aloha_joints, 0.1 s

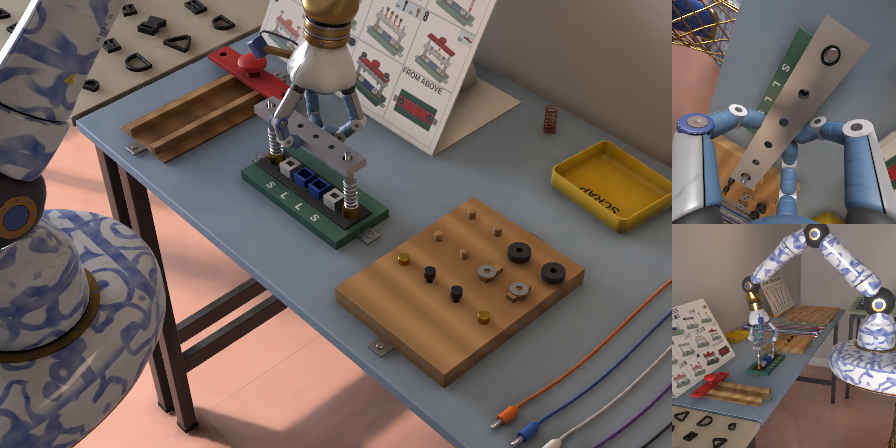R joints -2 39 2 94 0 60 4, 507 31 99, -22 1 -98, 98 -1 -22, 26, tips 0 -30 133, 10 13 126, -10 13 126. Torso joints 534. Base. Camera -204 -871 988, 47 57 -67, 74 -67 -5
[-0.034, 0.672, 0.033, 1.637, 0.004, 1.052, 0.071, 0.18, 0.000, -0.030, 0.133, 0.010, 0.013, 0.126, -0.010, 0.013, 0.126, 0.534, 0.000, 0.000, 0.000]

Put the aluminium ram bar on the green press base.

[-0.034, 0.675, 0.033, 1.636, 0.004, 1.049, 0.071, 0.08, 0.000, -0.010, 0.121, 0.005, 0.002, 0.120, -0.004, 0.002, 0.120, 0.534, 0.000, 0.000, 0.000]
